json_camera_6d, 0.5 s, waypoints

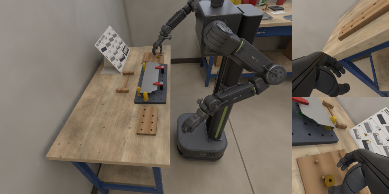R 108 -399 1411, 11 73 68, -91 36 -23, 44, tips 13 11 104, 20 67 106, 5 68 106, -8 34 55, -18 33 50. L 229 181 866, -4 78 63, 92 -22 33, 22, tips 13 -22 104, 20 -57 105, 5 -57 105, -8 -34 55, -18 -33 50. Base. Camera 1593, -11 -73 -68
{"right": {"position": [0.108, -0.399, 1.411], "rotation": [0.408, 0.589, -0.697, -0.906, 0.356, -0.230], "gripper": 0.044, "thumb": [0.013, 0.011, 0.104], "index": [0.020, 0.067, 0.106], "middle": [0.005, 0.068, 0.106], "ring": [-0.008, 0.034, 0.055], "little": [-0.018, 0.033, 0.050]}, "left": {"position": [0.229, 0.181, 0.866], "rotation": [-0.395, -0.589, 0.705, 0.918, -0.216, 0.334], "gripper": 0.022, "thumb": [0.013, -0.022, 0.104], "index": [0.020, -0.057, 0.105], "middle": [0.005, -0.057, 0.105], "ring": [-0.008, -0.034, 0.055], "little": [-0.018, -0.033, 0.050]}, "base": [0.000, 0.000, 0.000]}

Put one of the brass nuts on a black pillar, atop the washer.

{"right": {"position": [0.111, -0.370, 1.440], "rotation": [0.392, 0.595, -0.702, -0.913, 0.346, -0.218], "gripper": 0.044, "thumb": [0.012, 0.011, 0.104], "index": [0.020, 0.067, 0.105], "middle": [0.005, 0.068, 0.106], "ring": [-0.008, 0.034, 0.055], "little": [-0.018, 0.033, 0.049]}, "left": {"position": [0.229, 0.181, 0.866], "rotation": [-0.395, -0.589, 0.705, 0.918, -0.216, 0.333], "gripper": 0.022, "thumb": [0.013, -0.022, 0.105], "index": [0.020, -0.056, 0.105], "middle": [0.005, -0.057, 0.106], "ring": [-0.009, -0.034, 0.055], "little": [-0.018, -0.033, 0.049]}, "base": [0.000, 0.000, 0.000]}
